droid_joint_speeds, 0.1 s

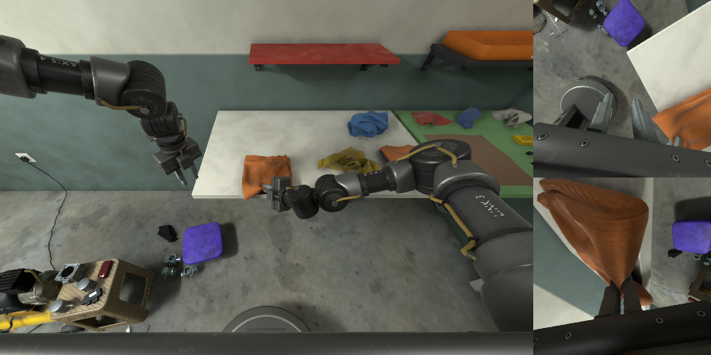R joints 78 22 -117 108 -2 -51 31, 568 -2 834, 67 49 -56, -64 0 -77, 6. L joints 117 28 -127 106 -61 16 31, 522 242 944, 0 0 -100, 73 -69 0, 28. Torso joints 701. Base. Head 0 49. Camera 128 0 1394, 66 0 -75, 0 -100 0

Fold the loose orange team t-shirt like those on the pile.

[0.07, 0.03, 0.08, 0.07, -0.23, 0.01, 0.18, 0.95, 0.00, 0.00, 0.00, 0.00, 0.00, 0.00, 0.00, 0.75, 0.001, 0.000, 0.000, 0.00, 0.00, 0.00]
